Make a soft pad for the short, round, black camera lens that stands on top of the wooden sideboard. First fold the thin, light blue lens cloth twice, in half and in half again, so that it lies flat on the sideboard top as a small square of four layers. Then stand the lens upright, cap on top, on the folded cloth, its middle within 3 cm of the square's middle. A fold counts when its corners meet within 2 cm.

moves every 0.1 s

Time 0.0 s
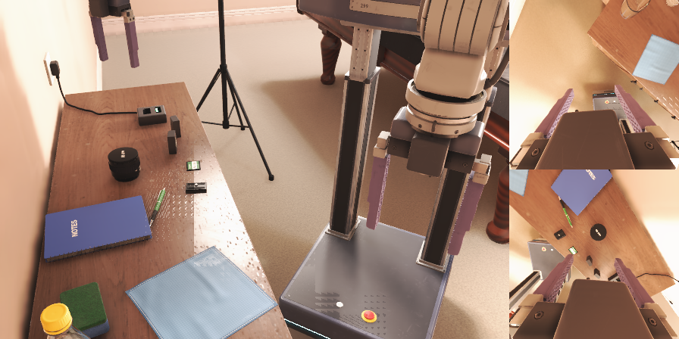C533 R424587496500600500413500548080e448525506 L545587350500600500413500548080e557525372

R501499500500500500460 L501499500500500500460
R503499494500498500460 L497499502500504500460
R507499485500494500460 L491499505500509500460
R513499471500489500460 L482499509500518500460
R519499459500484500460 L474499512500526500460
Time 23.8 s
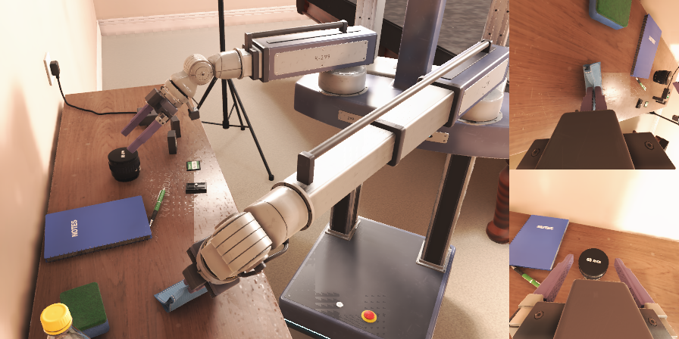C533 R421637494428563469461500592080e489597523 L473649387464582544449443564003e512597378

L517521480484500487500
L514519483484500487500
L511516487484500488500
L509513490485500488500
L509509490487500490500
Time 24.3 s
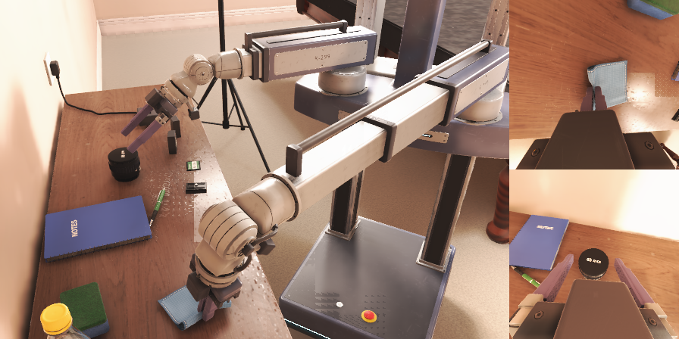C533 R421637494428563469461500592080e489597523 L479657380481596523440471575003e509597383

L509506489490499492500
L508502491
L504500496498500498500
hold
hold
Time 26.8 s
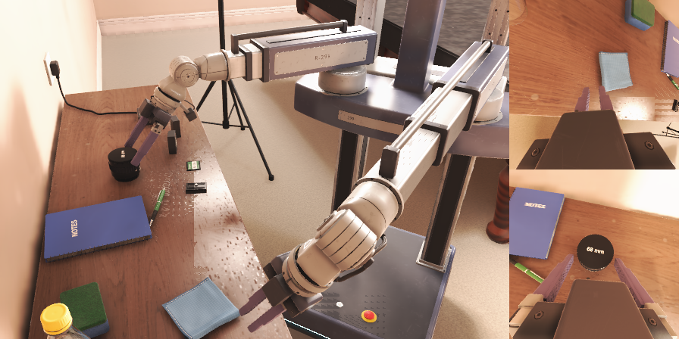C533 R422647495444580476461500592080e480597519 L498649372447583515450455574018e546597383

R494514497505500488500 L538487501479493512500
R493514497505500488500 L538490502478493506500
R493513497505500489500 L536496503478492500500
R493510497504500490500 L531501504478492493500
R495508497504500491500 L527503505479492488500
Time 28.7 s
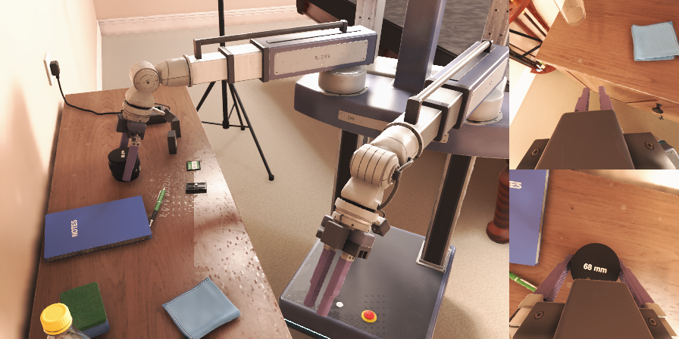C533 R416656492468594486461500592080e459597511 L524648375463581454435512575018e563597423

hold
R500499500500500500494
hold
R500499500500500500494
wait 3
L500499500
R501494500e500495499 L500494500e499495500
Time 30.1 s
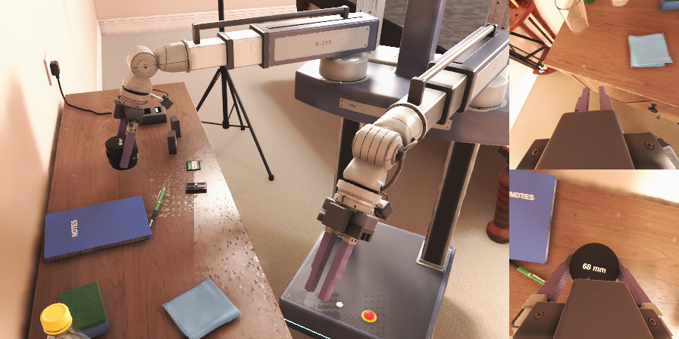C533 R416646492468594486461500592074e459588511 L524638375463581454435512575018e563588423

L501490500
hold
hold
R505499492500498500500
R510498483501496500500
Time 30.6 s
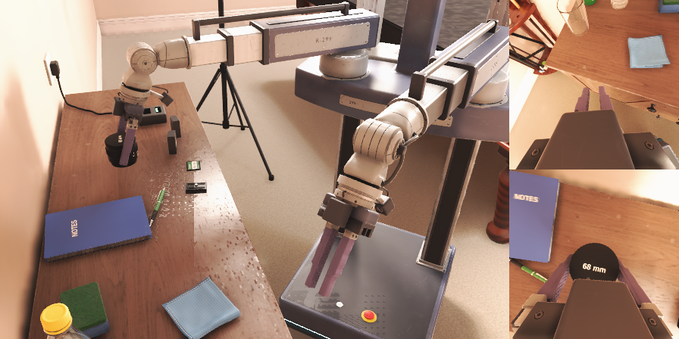C533 R417645492468594486460500592074e460586510 L524636375463581454435512575018e563586423

R517498470501494500500
R522498461500492500500
R528498451500490500500
R530498447500488500500
R532498444500488500500
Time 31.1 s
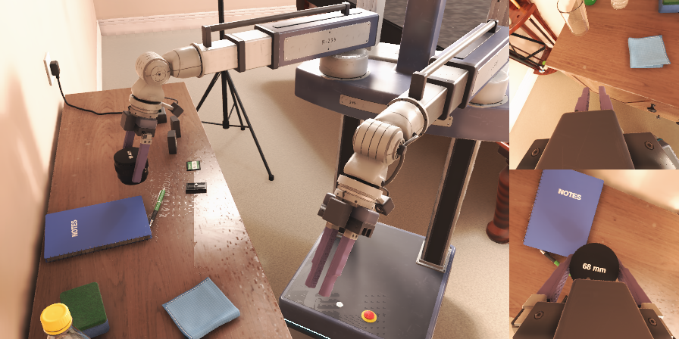C533 R428645470470594482447499584074e467586497 L524636375463581454435512575018e563586423

R532499444500488499500
R532499444500489499500
R532498444500488499500
R531498444500489500500
R532498444499488500500
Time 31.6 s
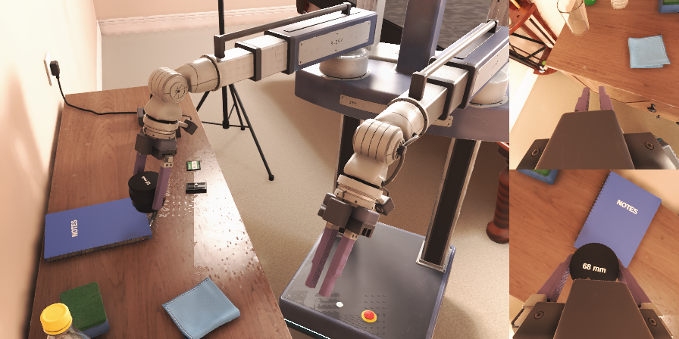C533 R443645444475594478432499573074e476586477 L524636375463581454435512575018e563586423

R532498444500489500500 L500499500
R532498445500489500500
R531498445500490500500
R531498445499490500500
R531498445499490499500
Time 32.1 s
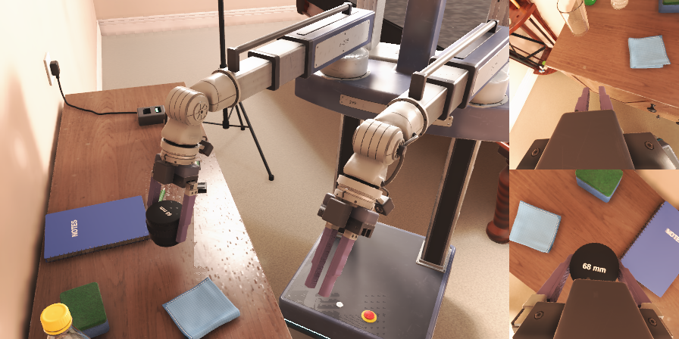C533 R456645420478594474421499562074e485586456 L524636375463581454435512575018e563586423

R532499445500490499500
R532499444500490500500
R531498445500491500500
R529498449499492500500
R527498454500493500500
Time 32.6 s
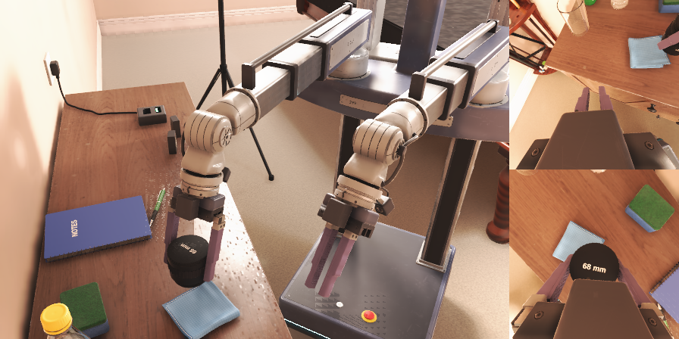C533 R471645392483594471412499548074e493586434 L524636375463581454435512575018e563586423

R522498463500494500500
R516498474500496500500
R508498486
hold
R501498500
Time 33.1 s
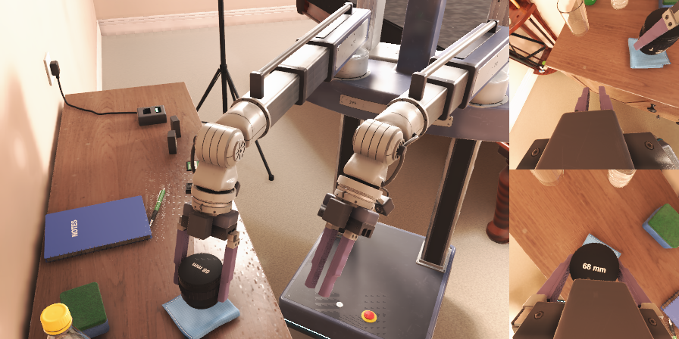C533 R477645383485594470410499544074e497586424 L524636375463581454435512575018e563586423

hold
hold
R500501501 L501502501
R500507501e499510501 L501508501e500510500
R500516501e499517500 L501517501e499517500
R501523500e499523500 L500523500e499523499
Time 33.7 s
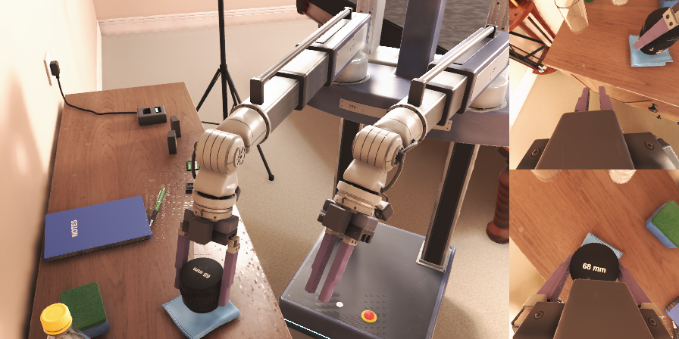C533 R477649383485594470410499544074e498589424 L524641375463581454435512575018e563589423

R501524500e500526500 L500524500e499526500
R501518500e500520501 L500519500e499520500
R500509501e499511501 Le500511500
L501502501
hold
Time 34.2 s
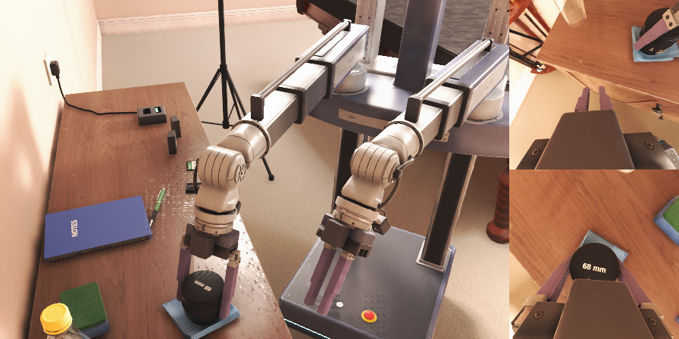C533 R477655383485594470410500544074e497596424 L524647375462581454435512575018e563596423

hold
hold
R500498500500500500500
hold
hold
L500499500
R500498501500500500500
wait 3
R500499500500500500510
hold
hold
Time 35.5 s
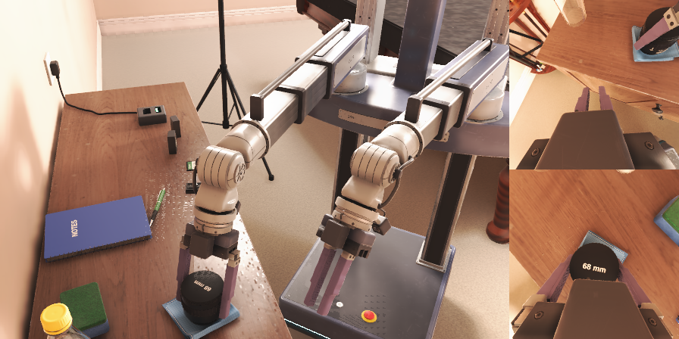C533 R477655383485594469410500544074e497596424 L524647375463581454435512575018e563596423

hold
hold
hold
R501498501
R502496503497500502500
R504491507492500504500
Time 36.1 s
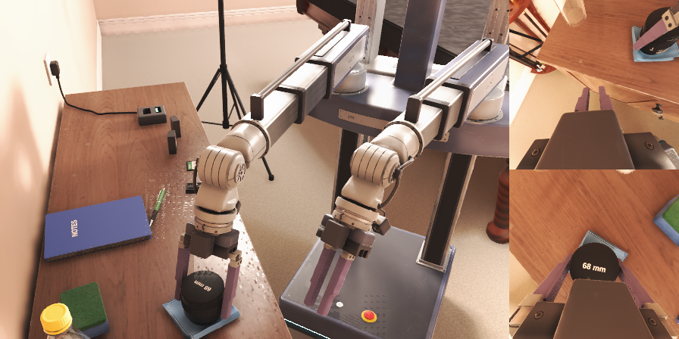C533 R477655383484593468410500544080e498596425 L524647375463581454435512575018e563596423

R507484513486500507500
R509478518482500509500
R512472524479500511500
R514468528479500511500
R516466532479500511500
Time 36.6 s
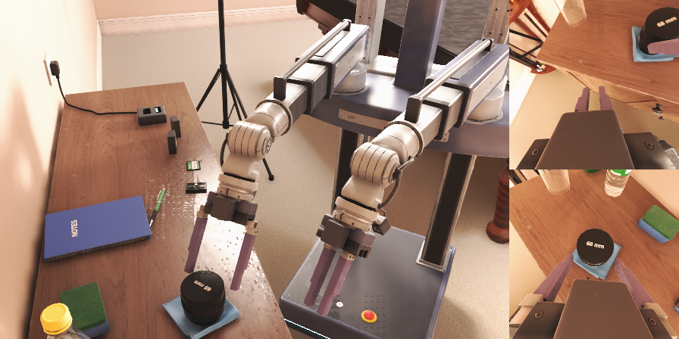C533 R481645392472578444410499544080e510596449 L524647375463581454435512575018e563596423

R516465534480500510500
R514470530484500508500
R510477522488500506500
R506487511
hold
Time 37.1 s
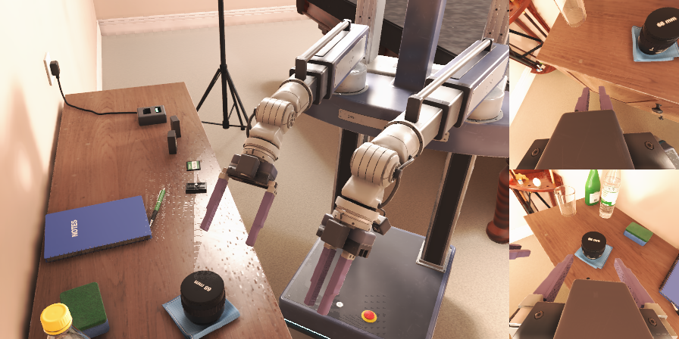C533 R487633404464559428410499545080e521596471 L524647375462581454435512575018e563596423

hold
R500499500
hold
R500499501
R499499501
hold
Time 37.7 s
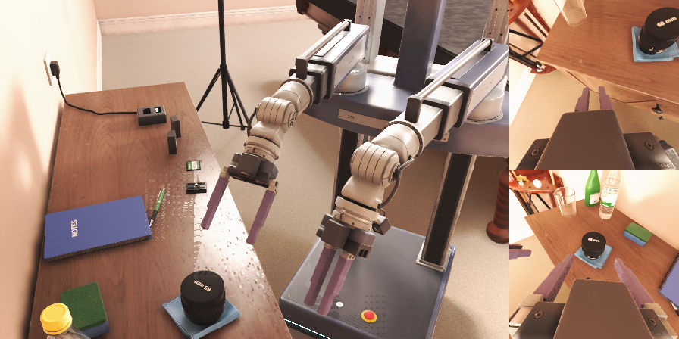C533 R487633404463559428410499545080e521596471 L524647375463581454435512575018e563596423

R500499501
hold
hold
hold
hold
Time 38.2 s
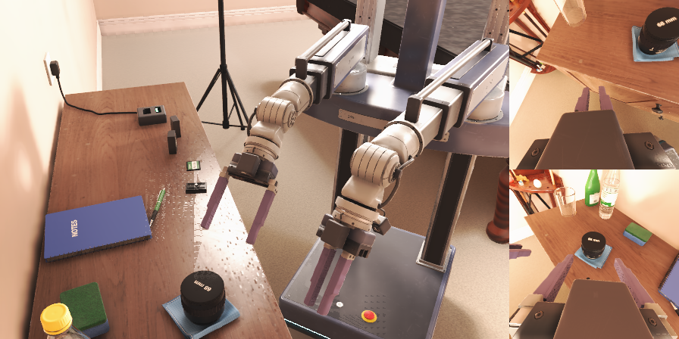C533 R487633404463559428410499545080e521596472 L524647375463581454435512575018e563596423

hold
hold
hold
hold
hold
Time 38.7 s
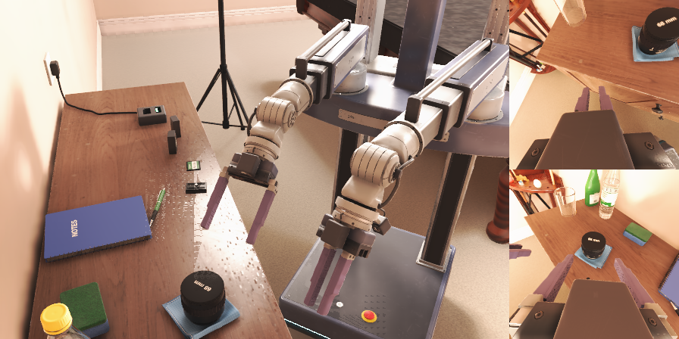C533 R487633404463559428410499545080e521596472 L524647375463581454435512575018e563596423

done
